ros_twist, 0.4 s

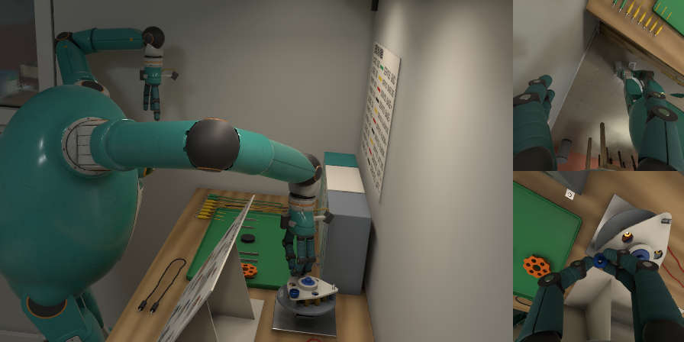R 449 -379 100, 0 -1 -100, 8 -100 1, 12, tips 0 -15 145, 12 15 146, -12 13 146. L 253 375 299, 0 0 -100, 0 -100 0, 126, tips 0 75 145, 12 -74 147, -12 -74 147. Base. Camera -59 -1386 691, 35 88 -31, 94 -34 7

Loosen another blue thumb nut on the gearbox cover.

right_twist: {linear: {x: -0.002, y: -0.001, z: 0.000}, angular: {x: 0.00, y: 0.00, z: 0.35}}
right_gripper: {position: 0.000}
right_thumb: {thumb_x: 0.000, thumb_y: 0.000, thumb_z: 0.000}
right_index: {index_x: 0.000, index_y: 0.000, index_z: 0.000}
right_middle: {middle_x: 0.000, middle_y: 0.000, middle_z: 0.000}
left_twist: {linear: {x: 0.000, y: 0.000, z: 0.000}, angular: {x: 0.00, y: 0.00, z: 0.00}}
left_gripper: {position: 0.126}
left_thumb: {thumb_x: 0.000, thumb_y: 0.000, thumb_z: 0.000}
left_index: {index_x: 0.000, index_y: 0.000, index_z: 0.000}
left_middle: {middle_x: 0.000, middle_y: 0.000, middle_z: 0.000}
cmd_vel: {linear: {x: 0.000, y: 0.000}, angular: {z: 0.000}}
